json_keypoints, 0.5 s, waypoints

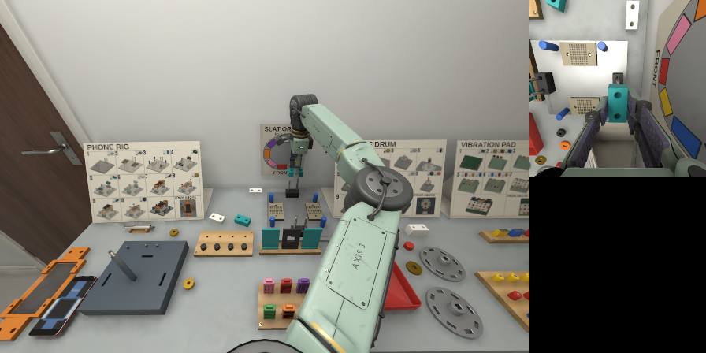R 847 -123 152, 0 0 -100, 100 0 0, 27. Base. Head 0 36. Camera 243 0 558, 81 0 -59, 0 -100 0
{"arm": {"points": [846.9, -122.6, 271.6, 823.1, -122.8, 151.6, 870.3, -122.8, 151.5]}, "base": [0.0, 0.0, 0.000], "head": [0.001, 0.628]}

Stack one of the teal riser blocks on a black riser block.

{"arm": {"points": [847.1, -119.5, 237.8, 827.7, -119.6, 117.8, 865.9, -119.6, 117.7]}, "head": [0.002, 0.629]}
